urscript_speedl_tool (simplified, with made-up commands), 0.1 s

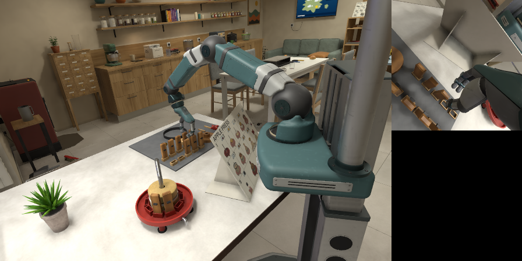R -99 507 1086, -23 97 9, 76 24 -61, 28, tips 15 25 125, 24 68 125, 6 68 125. Base. Camera 656, -4 42 91, 100 9 0

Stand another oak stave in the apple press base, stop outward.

speedl(in_tool([0.008, 0.013, 0.051, -0.01, 0.04, 0.04]), a=5)
rq_move(180)
set_thumb([0.000, 0.000, 0.000])
set_index([0.000, 0.000, 0.000])
set_middle([0.000, 0.000, 0.000])
set_base([0.000, 0.000, 0.00])
